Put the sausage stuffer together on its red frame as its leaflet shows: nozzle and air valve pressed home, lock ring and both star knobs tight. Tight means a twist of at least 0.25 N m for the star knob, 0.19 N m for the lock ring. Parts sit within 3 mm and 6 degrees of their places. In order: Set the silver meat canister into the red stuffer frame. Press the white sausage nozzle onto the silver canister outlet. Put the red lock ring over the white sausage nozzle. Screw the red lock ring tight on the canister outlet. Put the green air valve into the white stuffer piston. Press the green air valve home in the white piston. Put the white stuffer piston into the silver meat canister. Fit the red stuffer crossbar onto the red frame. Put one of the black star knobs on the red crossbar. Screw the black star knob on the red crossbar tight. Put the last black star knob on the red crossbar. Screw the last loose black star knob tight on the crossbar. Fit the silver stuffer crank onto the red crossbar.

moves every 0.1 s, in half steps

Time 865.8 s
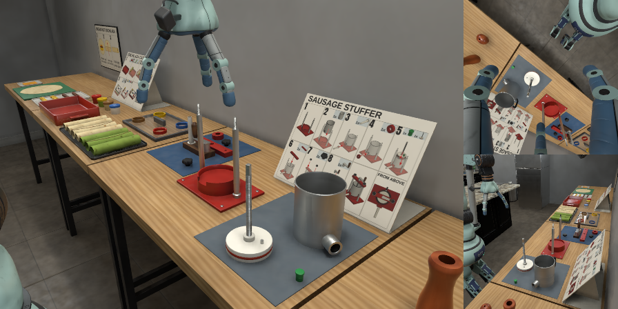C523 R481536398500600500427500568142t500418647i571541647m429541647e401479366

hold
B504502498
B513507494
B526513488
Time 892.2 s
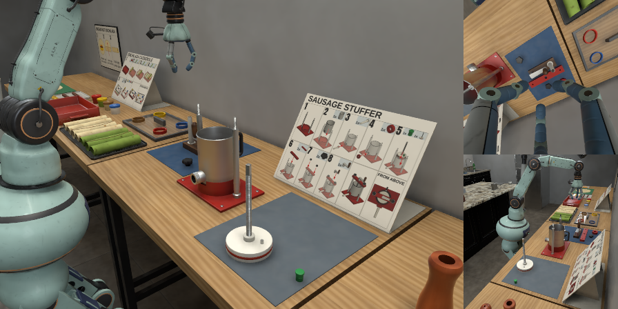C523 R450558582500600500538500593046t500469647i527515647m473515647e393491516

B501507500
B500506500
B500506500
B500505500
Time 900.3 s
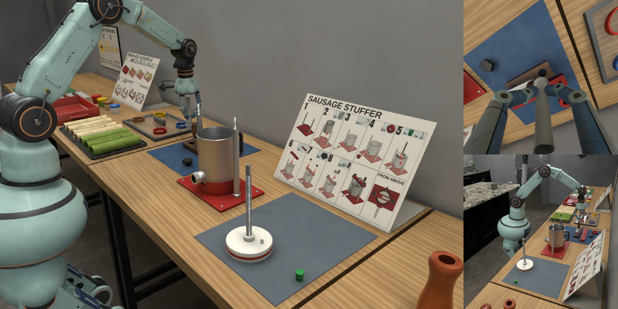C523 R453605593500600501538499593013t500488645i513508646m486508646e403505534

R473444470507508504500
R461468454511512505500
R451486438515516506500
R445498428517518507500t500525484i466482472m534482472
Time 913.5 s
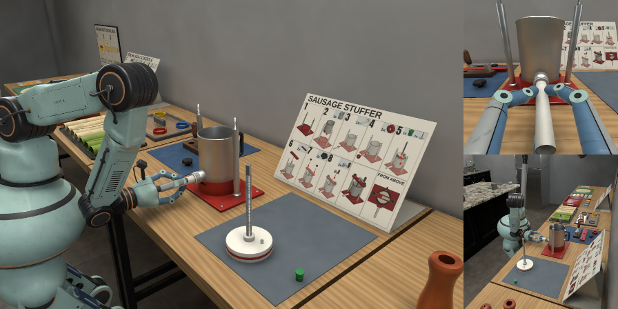C523 R458627490581502558550550429013t500488645i514508645m487508645e441546448

hold
hold
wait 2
R502500501
Rt500520489i474485482m526485482
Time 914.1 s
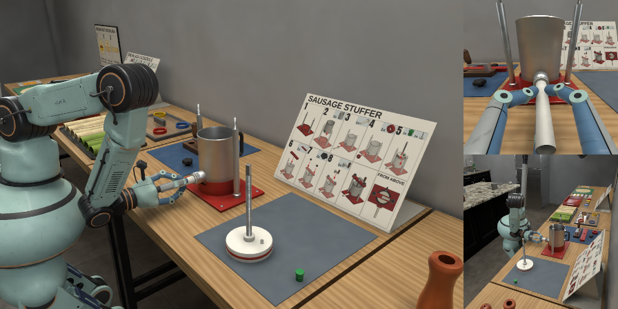C523 R458627490581502559550550429013t500488645i514508645m487508645e441546447

R500500500t500507496i490494495m510494495
Rt500499500i501500500m499500500
R502500501t500497500i502501500m498501500
Rt500495500i504502500m496502500
Rt500487500i510506500m490506500
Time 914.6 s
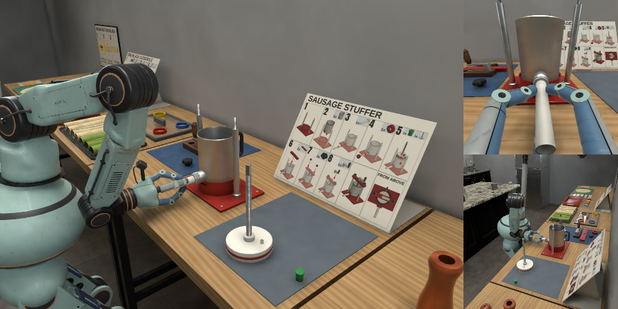C523 R458627490581502559550550429019t500484645i516509646m484509646e441546447

Rt500487501i511506500m490507500
Rt500491501i506504501m494504501
hold
hold
hold
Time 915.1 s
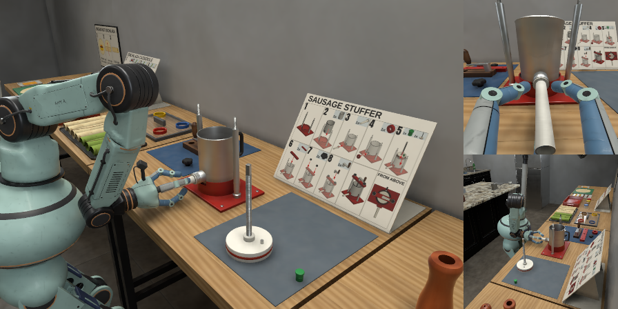C523 R458627490581502558550550429040t500472646i524514647m476514647e441546447

hold
R490498493
R477498485
R460498472
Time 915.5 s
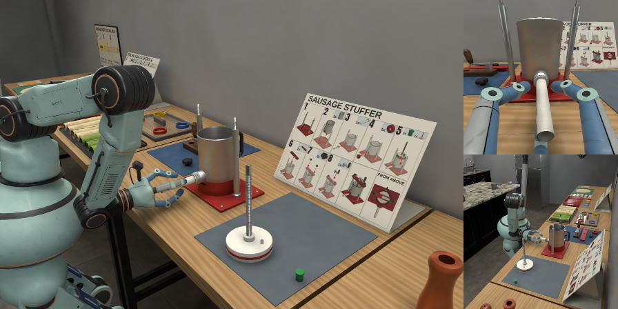C523 R455626488581502558550550429040t500472646i524514647m476514647e439546444

R444498461
R433498452500498500500
R429498451498494499500
R441494460492490498500
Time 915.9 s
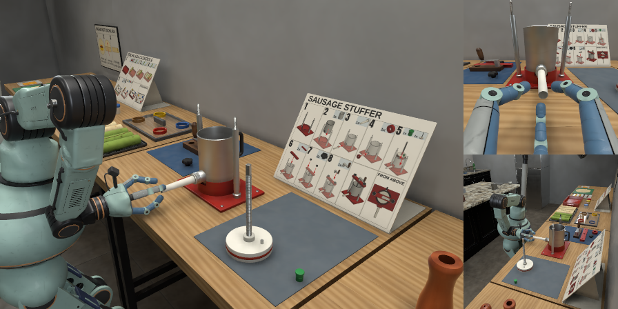C523 R441626478580502560551549429040t500472646i524514647m476514647e425547423

R458488473487486494500
R477484487481480493500
R492480498479474492500
R499478504477472492500
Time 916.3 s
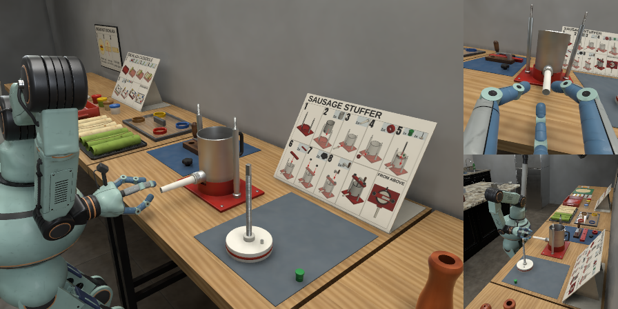C523 R436622476570506571565536433040t500472646i524514647m476514647e415537419

R501478504476474491500t500494500i505503500m495503500
R501478504476474491500t500487500i511506500m489506500
R500480506478474490500
R501488504487484494500
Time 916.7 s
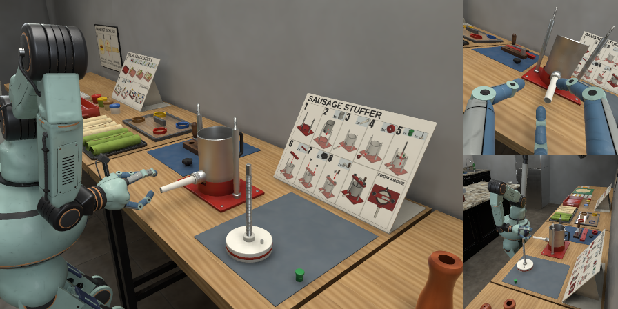C523 R436618477557515581578520441062t500460647i533519647m467519647e414524427

hold
hold
hold
R501492504489488495500
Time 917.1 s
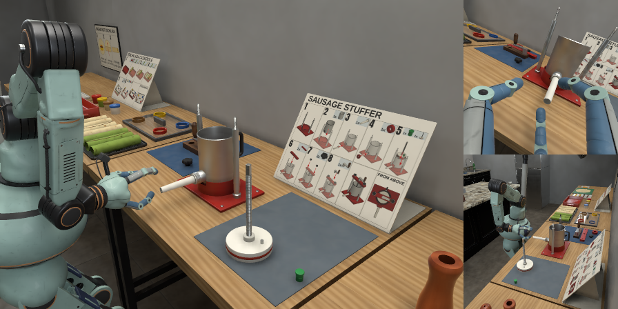C523 R436618477556516582579519442065t500459647i535520647m465520647e414523428

R501484511480478490500
R501482517476474491500
R500482523476474491500
R502484530476474491500
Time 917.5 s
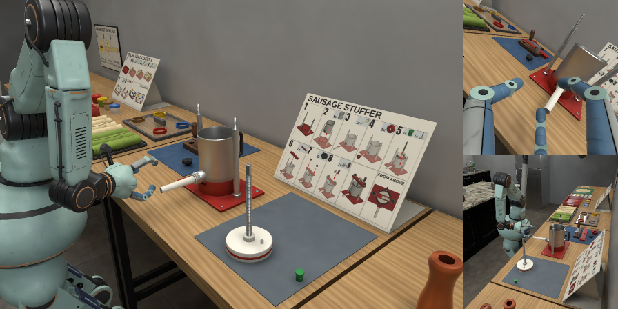C523 R435614481541527587590503457065t500459647i535520647m465520647e414512438

R504488538476474491500
R505488541476474489500
R505486541476474489500
R504484538476474491500
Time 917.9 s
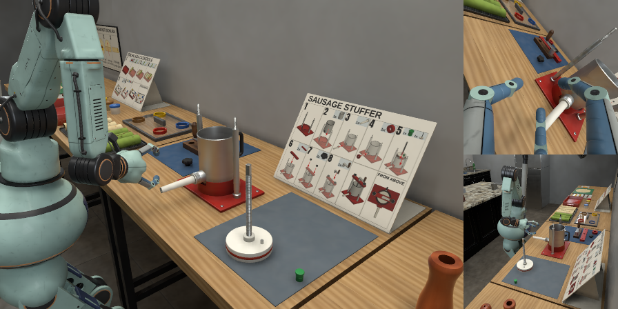C523 R436612489528539588596491473065t500459647i535520647m465520647e413503453

R502484538476476491500
R502486538477476492500
R502486538476474491500
R502486538476474491500
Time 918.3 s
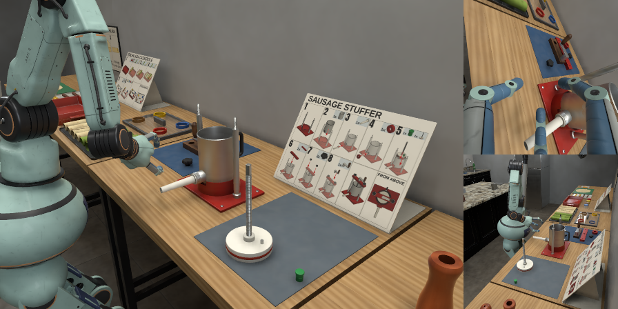C523 R436609498513555582598480498065t500459647i535520647m465520647e408494468

R499486539476474489500
R499488541476474489500
R503486542476476491500
R501484548476476491500
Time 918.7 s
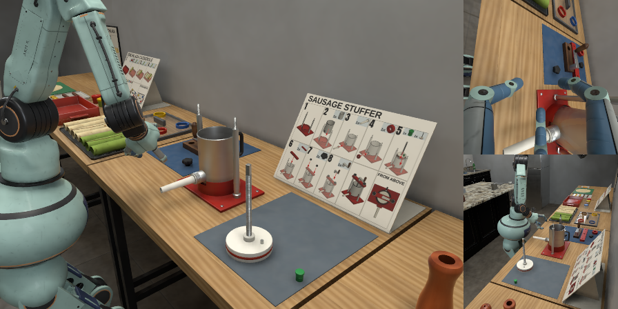C523 R435607507503569572594474520065t500459647i535520647m465520647e399488481

R498484558476474491500
R495482569476474491500
R497480578478474490500
R497482584478476490500
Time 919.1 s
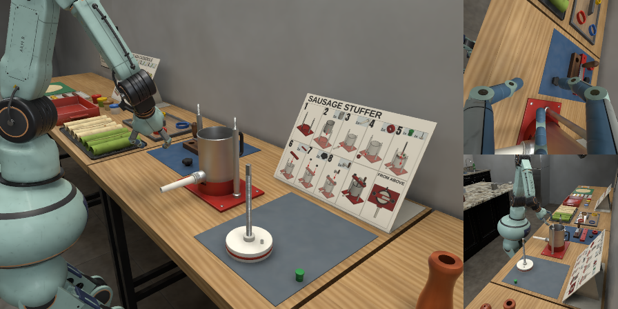C523 R434603523496581559586473543065t500459647i535520647m465520647e387483492

R498482589476474491500
R498482589476474491500
R500482589478476490500
R498480589478476490500
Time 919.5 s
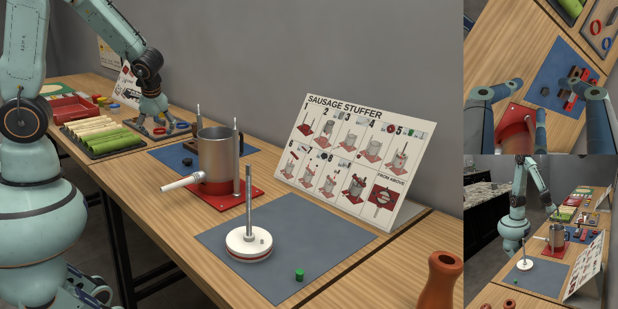C523 R433600539493590544576476561065t500459647i535520647m465520647e379481496

R495478590477474492500
R499480591477476492500
R508486590480478490500
R521490589484480491500
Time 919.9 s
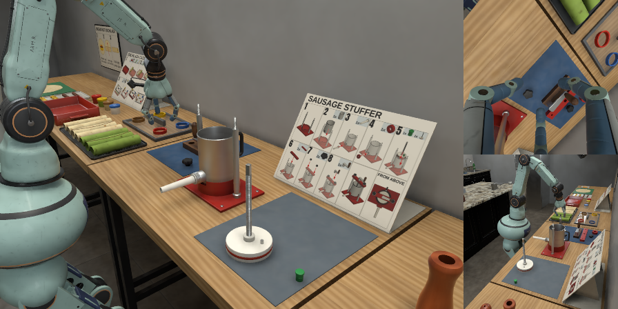C523 R434596561494597524560484579065t500459647i535520647m465520647e381483502

R534494586488484492500
R547502582490486491500
R556508580492488492500
R562506582492488492500
